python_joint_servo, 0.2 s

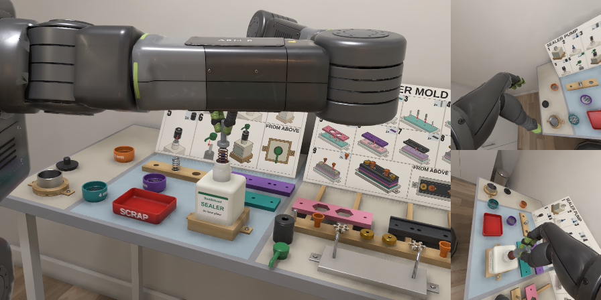R joints 72 100 -69 117 107 -55 -22, 356 -409 225, 0 0 -100, 82 57 0, 3, tips 15 37 124, 24 55 126, 6 56 125, -10 42 56, -22 41 52. L joints 103 -8 -50 68 46 -115 57, 497 -81 472, 0 0 -100, -100 0 0, 96, tips 15 12 123, 21 -106 124, 4 -106 125, -13 -107 122, -28 -104 102. Torso joints 319. Camera -523 -413 516, 93 0 -36, 2 -100 5
right.servo_j([1.263, 1.744, -1.209, 2.034, 1.862, -0.964, -0.381])
right.gripper.move(0.003)
right.move_thumb(0.015, 0.037, 0.124)
right.move_index(0.024, 0.055, 0.126)
right.move_middle(0.006, 0.056, 0.125)
right.move_ring(-0.010, 0.042, 0.056)
right.move_little(-0.022, 0.041, 0.052)
left.servo_j([1.793, -0.139, -0.871, 1.194, 0.805, -2.013, 0.988])
left.gripper.move(0.096)
left.move_thumb(0.015, 0.012, 0.123)
left.move_index(0.021, -0.106, 0.124)
left.move_middle(0.004, -0.106, 0.125)
left.move_ring(-0.013, -0.107, 0.122)
left.move_little(-0.028, -0.104, 0.102)
torso.move(0.319)

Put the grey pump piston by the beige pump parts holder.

right.servo_j([1.269, 1.742, -1.195, 2.033, 1.866, -0.983, -0.375])
right.gripper.move(0.000)
right.move_thumb(0.016, 0.047, 0.122)
right.move_index(0.023, 0.050, 0.124)
right.move_middle(0.006, 0.051, 0.123)
right.move_ring(-0.010, 0.043, 0.056)
right.move_little(-0.021, 0.041, 0.051)
